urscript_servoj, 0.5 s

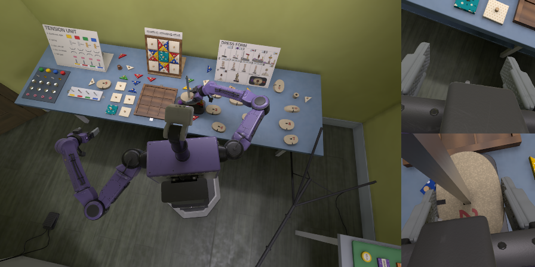R joints 98 43 65 99 -48 -35 -32, 546 -43 124, 19 69 -70, 96 -26 0, 82. L joints 105 146 92 127 -53 -77 -5, 295 559 247, 71 -6 -71, -9 -100 0, 94. Torso joints 745. Base. Camera -198 -67 1331, 36 -2 -93, -8 -100 -1
servoj([1.7124, 0.7590, 1.1426, 1.7353, -0.8375, -0.6121, -0.5632]) # right
rq_move(34) # right
servoj([1.8321, 2.5423, 1.6119, 2.2106, -0.9226, -1.3373, -0.0835]) # left
rq_move(0) # left
set_torso([0.745])
set_base([0.000, 0.000, 0.0000])

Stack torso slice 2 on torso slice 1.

servoj([1.7208, 0.7559, 1.1343, 1.7367, -0.8428, -0.6159, -0.5521]) # right
rq_move(0) # right
servoj([1.8324, 2.5419, 1.6116, 2.2088, -0.9217, -1.3379, -0.0847]) # left
set_base([0.000, 0.000, -0.0004])
